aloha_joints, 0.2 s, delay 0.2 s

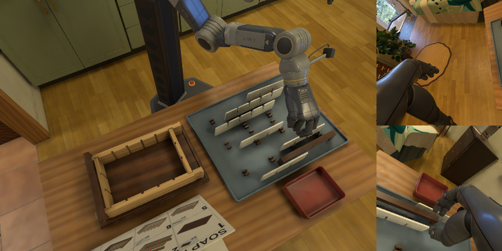R joints -12 43 24 72 -35 -74 25, 643 -301 139, 6 -5 -100, 77 -63 8, 27, tips 15 26 124, 24 68 126, 6 68 125, -10 40 66, -22 39 60. L joints -12 41 -4 111 -8 -115 10, 493 114 266, 0 0 -100, -100 0 0, 96, tips 15 12 123, 21 -106 124, 4 -106 125, -13 -107 122, -28 -104 102. Torso joints 671. Base. Camera 603 -761 759, -32 40 -86, 83 55 -5
[-0.215, 0.714, -0.064, 1.930, -0.138, -2.012, 0.178, 1.00, 0.015, 0.012, 0.123, 0.021, -0.106, 0.124, 0.004, -0.106, 0.125, -0.013, -0.107, 0.122, -0.028, -0.104, 0.102, -0.203, 0.754, 0.421, 1.255, -0.614, -1.286, 0.438, 0.28, 0.015, 0.026, 0.124, 0.024, 0.068, 0.126, 0.006, 0.068, 0.125, -0.010, 0.040, 0.066, -0.022, 0.039, 0.060, 0.671, 0.000, 0.000, 0.000]

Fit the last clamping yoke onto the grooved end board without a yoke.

[-0.215, 0.714, -0.065, 1.931, -0.138, -2.014, 0.178, 1.00, 0.015, 0.012, 0.123, 0.021, -0.106, 0.124, 0.004, -0.106, 0.125, -0.013, -0.107, 0.122, -0.028, -0.104, 0.102, -0.205, 0.767, 0.389, 1.050, -0.565, -1.093, 0.443, 0.28, 0.015, 0.026, 0.124, 0.024, 0.068, 0.125, 0.006, 0.068, 0.125, -0.010, 0.040, 0.066, -0.021, 0.039, 0.060, 0.671, 0.000, 0.000, 0.000]
